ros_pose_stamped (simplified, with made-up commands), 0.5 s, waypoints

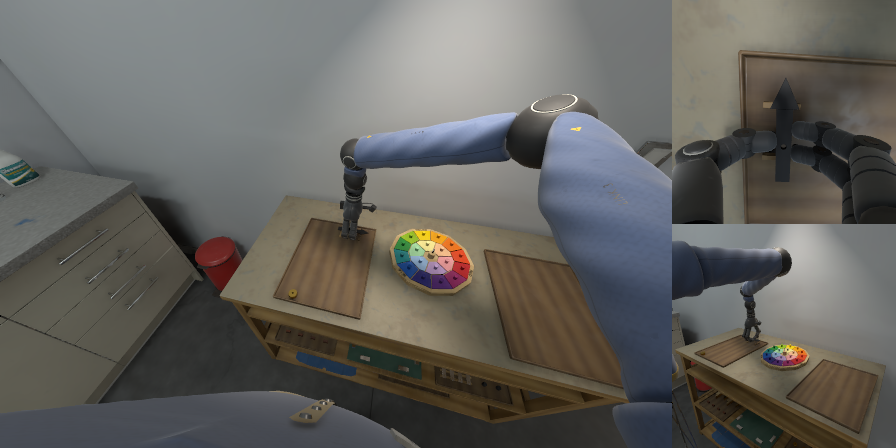R 757 194 31, 0 0 -100, -99 -10 0, 14, tips 0 -19 158, 15 17 160, -15 18 160. Base. Camera 135 27 713, 66 25 -70, 35 -94 0
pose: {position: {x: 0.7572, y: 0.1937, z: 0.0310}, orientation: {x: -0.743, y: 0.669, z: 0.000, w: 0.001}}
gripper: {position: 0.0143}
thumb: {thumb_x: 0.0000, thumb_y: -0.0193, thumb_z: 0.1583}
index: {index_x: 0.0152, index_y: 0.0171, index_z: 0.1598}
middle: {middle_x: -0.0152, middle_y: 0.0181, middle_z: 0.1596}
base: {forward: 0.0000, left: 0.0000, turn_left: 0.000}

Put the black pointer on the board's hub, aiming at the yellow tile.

pose: {position: {x: 0.7571, y: 0.1928, z: 0.0530}, orientation: {x: -0.749, y: 0.662, z: 0.001, w: 0.000}}
gripper: {position: 0.0000}
thumb: {thumb_x: 0.0000, thumb_y: -0.0166, thumb_z: 0.1573}
index: {index_x: 0.0152, index_y: 0.0147, index_z: 0.1590}
middle: {middle_x: -0.0152, middle_y: 0.0154, middle_z: 0.1587}
